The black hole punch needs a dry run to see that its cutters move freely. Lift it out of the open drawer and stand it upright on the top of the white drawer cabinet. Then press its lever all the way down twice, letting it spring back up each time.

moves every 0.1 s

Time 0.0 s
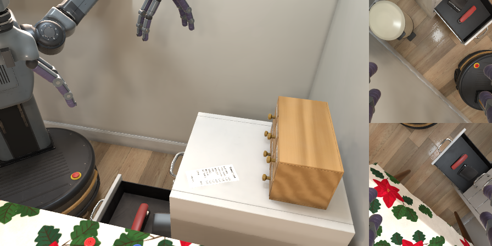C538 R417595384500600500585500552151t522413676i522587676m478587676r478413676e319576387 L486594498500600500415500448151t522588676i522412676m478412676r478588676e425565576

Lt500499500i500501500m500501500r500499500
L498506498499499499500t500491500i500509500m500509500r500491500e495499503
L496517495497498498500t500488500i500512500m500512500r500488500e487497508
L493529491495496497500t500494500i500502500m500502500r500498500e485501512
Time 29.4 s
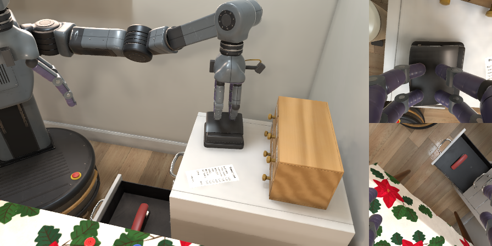C538 R417595384500600500585500552151t522413676i522587676m478587676r478413676e319576387 L531629426498599487494487401013t522516676i522484676m478481676r478516676e463609500

L501518501m500503501
L502519499
L502521497
L501522496i500495503m500498504
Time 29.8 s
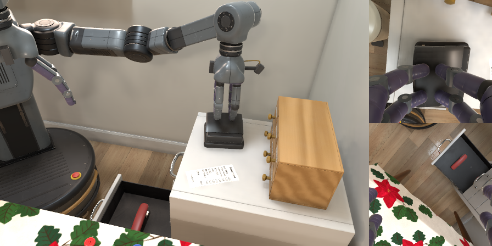C538 R416594385500600500585500552151t522413676i522587676m478587676r478413676e319576387 L532630428498599487493487401007t522516676i522489673m478487673r478516676e463610502

L502522496i500493504m500497505
L502522495i500491504m500495505
L501521494i500490505m500493506
L501519494i500488506m500492506
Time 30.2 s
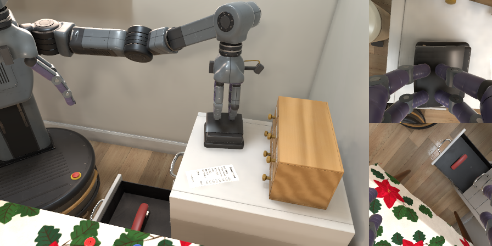C538 R416594384500600500585500552151t522413676i522587676m478587676r478413676e319576387 L531630428499599487493487401006t522515676i522490673m478489673r478516676e463611502

L502512494i500487506m500491507
L502505493i500487506m500491506
L502498492i500488505m500492505
L502492493i500490503
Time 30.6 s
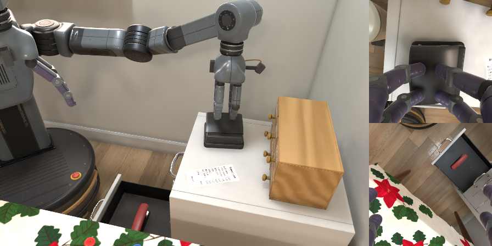C538 R416595384500600500585500552151t522413676i522587676m478587676r478413676e319576387 L531628425498599488493488401014t522515676i522482678m478481678r478516676e463608499

R501501500 L502488495
L502489498i500495501m500498501
L501489499i500496500m500499500
L501489500i500498500m500500499
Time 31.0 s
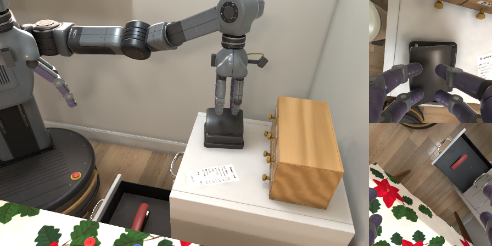C538 R417595384500600500585500552151t522413676i522587676m478587676r478413676e319576387 L532623424498599487494487401019t522515676i522477679m478480679r478516676e462603496

L500492500i500505498m500503497
L499497498i500507498m500504497
L499500498i500506498
R500500500
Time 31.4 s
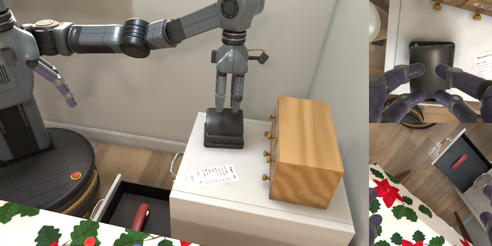C538 R417595384500600500585500552151t522413676i522587676m478587676r478413676e319576387 L532621424498599487494487401014t522515676i522482677m478484676r478516676e461602496

L498497501t500506500i500496499m500494500r500506500
L494489502t500515500i500486500m500486500r500514500e501494505
L489480503t500522500i500479500m500479500r500521500e501487510
L484472504t500525500i500474500m500475500r500525500e500481515
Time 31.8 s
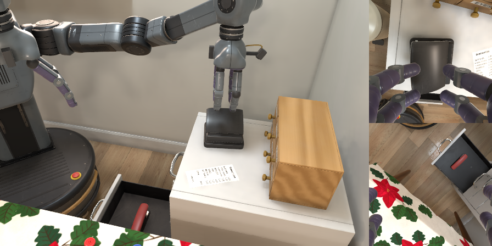C538 R417595384500600500585500552151t522413676i522587676m478587676r478413676e319576387 L530617425498599487494487401040t522530676i522471676m478472676r478528676e462599498

L481468504t500525500i500473500m500473500r500527500e499475516
L481467504500500500500t500525500i500473500m500473500r500527500e497475515
L483469505t500525500i500473500m500473500r500527500e497476511
L487476504t500525499i500473499m500473499r500527499e496481509
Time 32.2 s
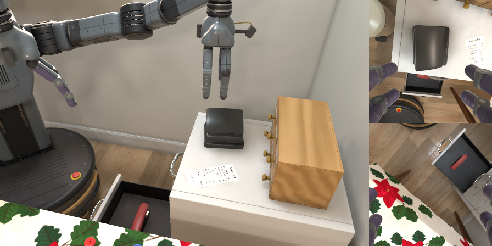C538 R417595384500600500585500552151t522413676i522587676m478587676r478413676e319576387 L522603426499599487494487401107t522564676i522438677m478438677r478562677e461589504

L492484503t500522500i500475499m500474499r500526499e497486505
L496493501m500483499r500517499
L499498500t500507501
Lt500505499
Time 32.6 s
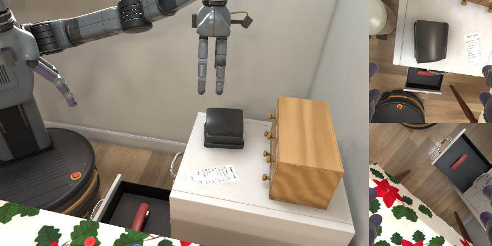C538 R417595384500600500585500552151t522413676i522587676m478587676r478413676e319576387 L519599427499599487494487401151t522585676i522413676m478413676r478587676e460585505

Lt500503499
Lt500500499
Lt500499500
hold
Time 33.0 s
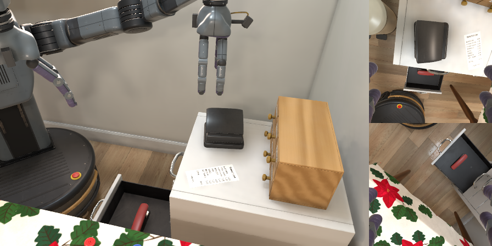C538 R417595384500600500585500552151t522413676i522587676m478587676r478413676e319576387 L520599427498599487494487401151t522588675i522413676m478412676r478588676e460585505

hold
hold
hold
hold
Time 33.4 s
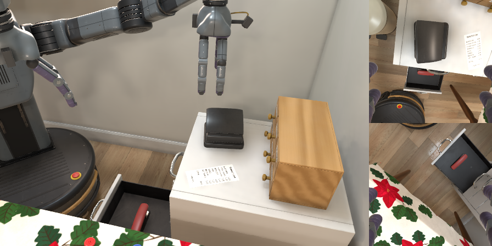C538 R417595384500600500585500552151t522413676i522587676m478587676r478413676e319576387 L520599427498599487494487401151t522588676i522413676m478412676r478588676e460585505

hold
hold
hold
hold
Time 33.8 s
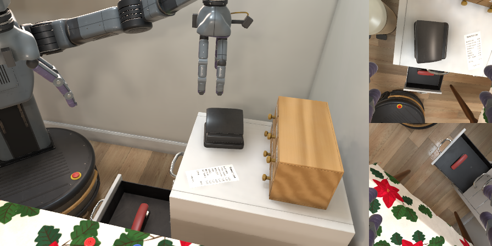C538 R417595384500600500585500552151t522413676i522587676m478587676r478413676e319576387 L520599427498599487494487401151t522588676i522413676m478412676r478588676e460585505

done
